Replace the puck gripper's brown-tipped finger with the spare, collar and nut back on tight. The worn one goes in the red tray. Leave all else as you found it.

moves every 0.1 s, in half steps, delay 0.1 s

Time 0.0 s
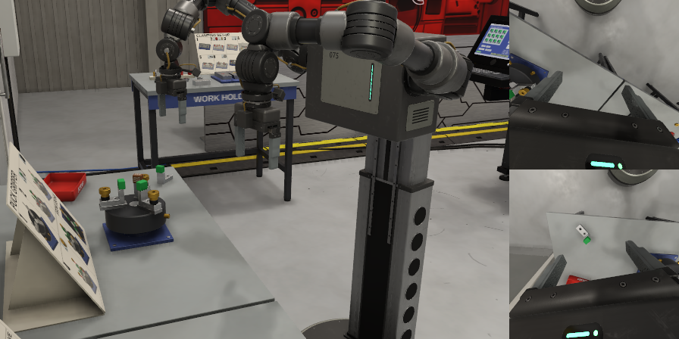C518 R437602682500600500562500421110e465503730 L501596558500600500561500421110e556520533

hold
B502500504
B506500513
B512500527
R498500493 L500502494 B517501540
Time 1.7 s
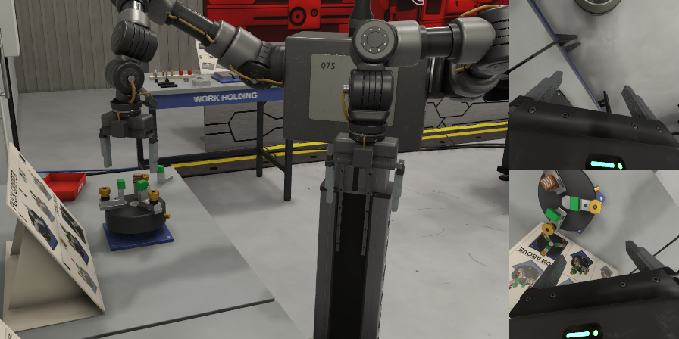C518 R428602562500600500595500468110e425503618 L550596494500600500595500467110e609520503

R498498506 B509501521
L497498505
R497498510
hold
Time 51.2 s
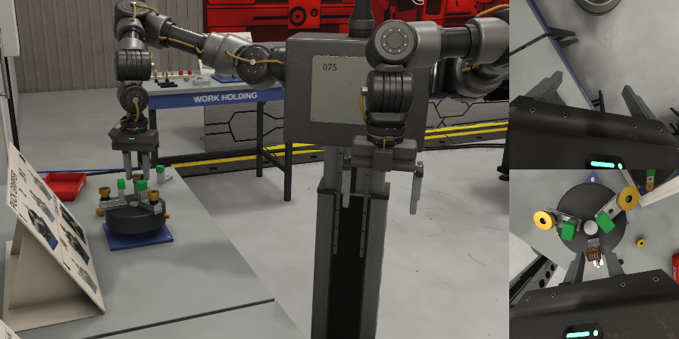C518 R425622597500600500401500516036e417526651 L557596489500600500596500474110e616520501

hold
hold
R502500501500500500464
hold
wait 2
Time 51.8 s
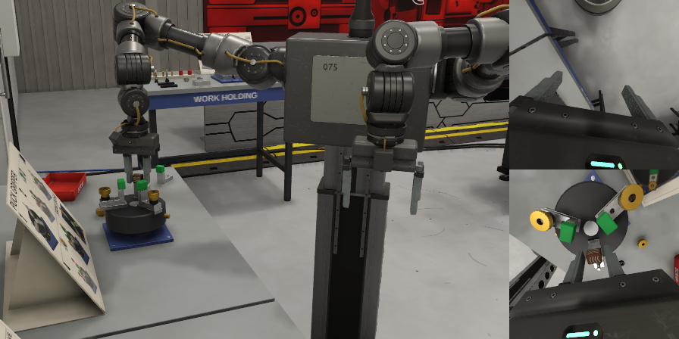C518 R425624597500600500401500516036e416527650 L557596489500600500597500474110e616520501

hold
hold
hold
hold
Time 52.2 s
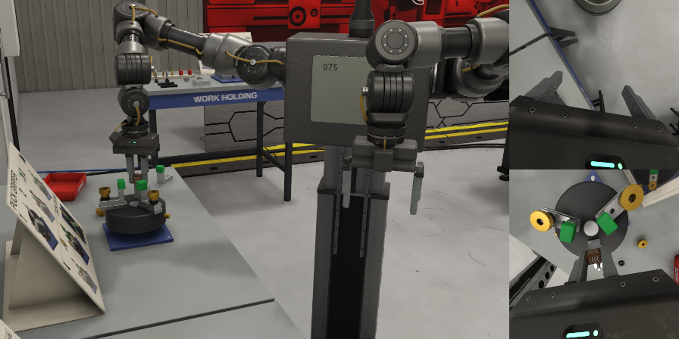C518 R425624597500600500401500516024e416527650 L557596489500600500597500474110e616520501

R500496500
R500480500
R500460500
R500442500
R499436502500502500500
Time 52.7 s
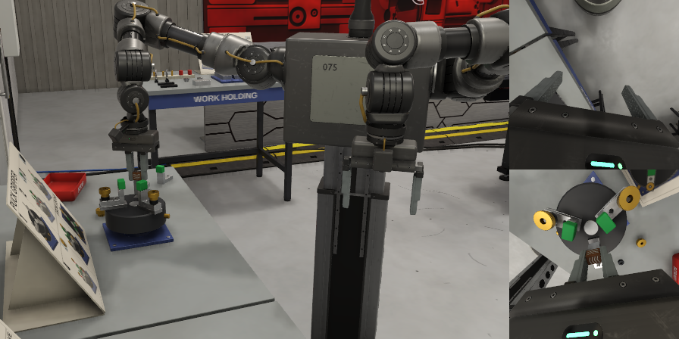C518 R425621597500600500401500516023e417525651 L557596489500600500597500474110e616520501

R489448509500508500500
R475466522500516500500
R452492539500528500500
R436512553500540500500
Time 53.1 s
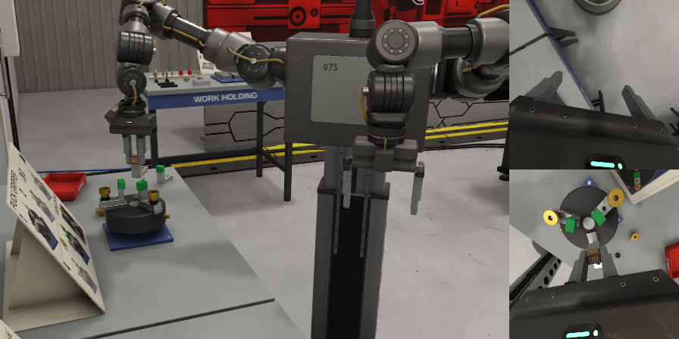C518 R423611599500600500402500521023e421517655 L557596489500600500597500474110e616520501

R420526567502550501500
R411528575502556501500
R406528580502560501500
R406528580499560502500
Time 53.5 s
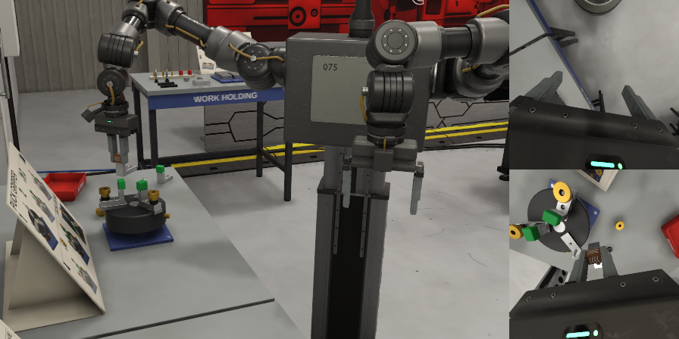C518 R408614610501600500413500550023e425515661 L557596489500600500597500474110e616520501

R408530581499560502500
R406530580499560502500
R406530580502560501500
R406530578502558501500
